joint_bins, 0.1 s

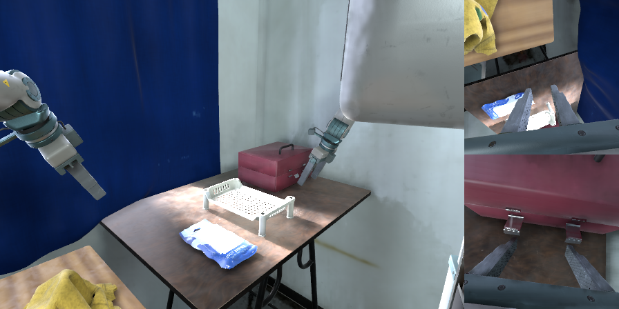R joints 36 89 -100 96 6 -13 98, 341 -689 37, 41 -11 -91, -26 -97 0, 100. L joints 73 39 -92 93 -87 49 -61, 643 90 211, 9 -54 -84, 93 -25 26, 39. Torso joints 877. Base. Camera 70 454 461, 47 -84 -27, -87 -49 1

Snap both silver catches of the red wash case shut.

128 129 128 129 130 128 126 199 128 128 128 128 128 128 128 77 128 128 128 128
